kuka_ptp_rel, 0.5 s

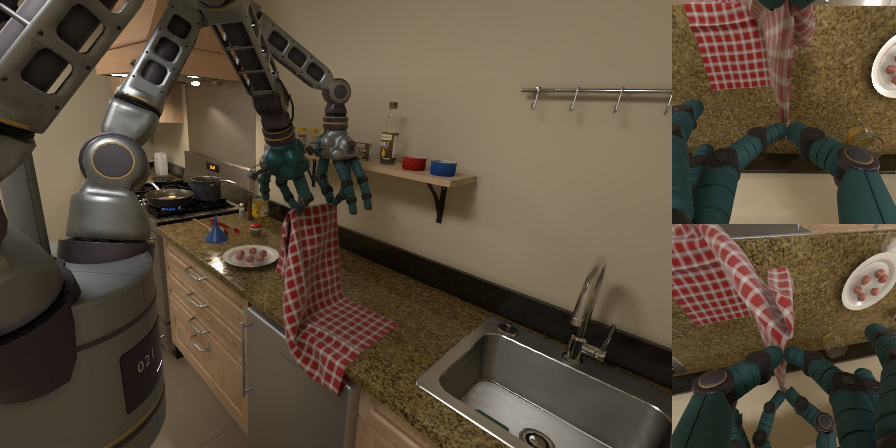R joints -45 43 17 104 -37 29 -46, 429 462 378, 17 42 -89, -69 70 20, 0, tips 0 -16 232, 37 125 232, 0 12 235, -37 124 232. L joints 25 12 -4 101 -21 55 -63, 548 579 380, 4 4 -100, -71 71 0, 0, tips 0 18 231, 37 -125 232, 0 -8 234, -37 -124 232. Torso joints 284. Camera 541 -620 669, 2 95 -31, 100 0 7

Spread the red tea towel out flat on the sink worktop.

R: PTP_REL {A1 -1.00, A2 8.89, A3 -0.41, A4 -1.65, A5 0.14, A6 -6.68, A7 2.31}
R: GRIP(0.1)
L: PTP_REL {A1 6.52, A2 3.25, A3 -2.28, A4 1.36, A5 2.63, A6 -5.02, A7 -8.58}
